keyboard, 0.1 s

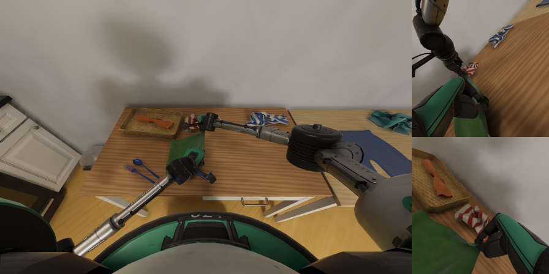R -23 575 503, -3 99 11, -21 -12 97, 0, tips 8 41 123, 18 44 123, 7 45 63, -10 42 56, -22 42 51. L -26 576 296, 5 99 14, -33 15 -93, 0, tips 16 -40 125, 16 -53 126, 6 -45 63, -10 -43 56, -22 -42 51. Base. Head 0 52. Camera 1503, 0 79 62, 100 0 0

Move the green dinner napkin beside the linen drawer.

R> d7 f7 L> d8 f6 w1 q1
